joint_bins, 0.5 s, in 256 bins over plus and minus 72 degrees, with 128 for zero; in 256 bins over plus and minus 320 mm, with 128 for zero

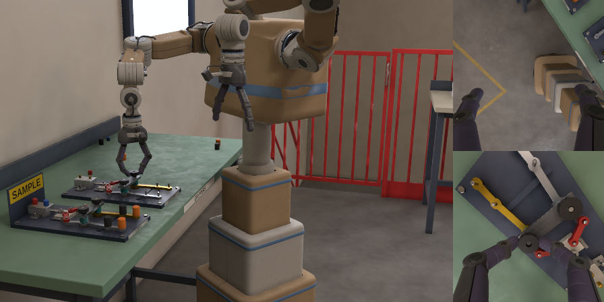R joints 86 -1 -103 63 -77 2 161, 427 -85 930, 0 0 -100, 99 -11 0, 25, tips 0 -21 146, 0 21 147. L joints 142 42 -127 118 -73 33 -111, 338 315 1153, 0 0 -100, 0 -100 0, 126, tips 0 75 146, 0 -74 147. Torso joints 595. Base. Camera 1175 1456 1472, -56 -78 -27, -81 58 0

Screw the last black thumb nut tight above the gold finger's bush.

133 127 117 132 136 136 92 65 128 124 129 128 133 129 128 128 128 128 128 128 128 255 128 128 128 128 128 128 128 128 128 128
